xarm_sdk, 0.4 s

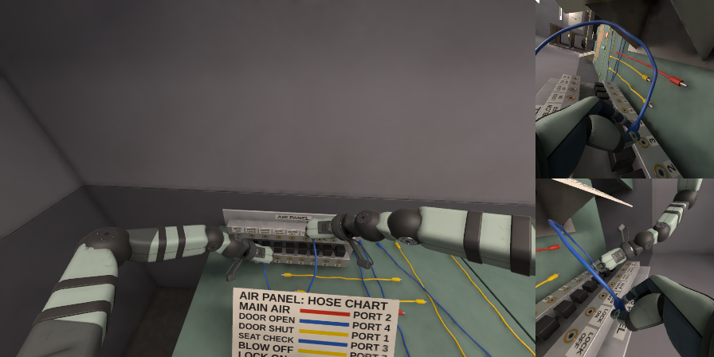R 519 -96 1115, 55 2 -84, -3 100 0, 1, tips 13 30 104, 13 49 105, 5 38 53, -9 36 47. L 517 62 939, 39 2 -92, -4 100 1, 2, tips 14 -28 104, 14 -49 105, 5 -38 53, -9 -37 47. Base. Camera 143 9 1590, 81 9 -58, 11 -99 0
right.set_servo_cartesian([518.7, -95.7, 1115.4, 179.7, 33.2, -178.4])
right.set_gripper_position(6)
right.move_thumb(13.4, 30.1, 103.9)
right.move_index(13.3, 48.7, 104.7)
right.move_middle(5.5, 37.9, 52.6)
right.move_ring(-9.1, 36.3, 46.6)
left.set_servo_cartesian([517.2, 62.2, 938.6, 179.6, 22.9, -178.0])
left.set_gripper_position(25)
left.move_thumb(14.2, -28.3, 104.3)
left.move_index(13.8, -48.9, 105.2)
left.move_middle(5.2, -37.6, 52.7)
left.move_ring(-8.9, -36.6, 46.9)
base.move(0.0, 0.0, 0.0)

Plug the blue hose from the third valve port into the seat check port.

right.set_servo_cartesian([519.1, -93.6, 1101.9, 179.7, 33.1, -177.9])
right.set_gripper_position(0)
right.move_thumb(14.4, 42.7, 99.2)
right.move_index(15.2, 36.8, 100.2)
right.move_middle(5.5, 38.0, 52.5)
right.move_ring(-9.2, 36.3, 46.5)
left.set_servo_cartesian([522.5, 58.9, 897.5, 179.7, 23.1, -177.9])
left.set_gripper_position(0)
left.move_thumb(15.2, -43.3, 99.3)
left.move_index(15.8, -34.9, 100.2)
left.move_middle(5.2, -37.6, 52.6)
left.move_ring(-8.8, -36.6, 46.8)
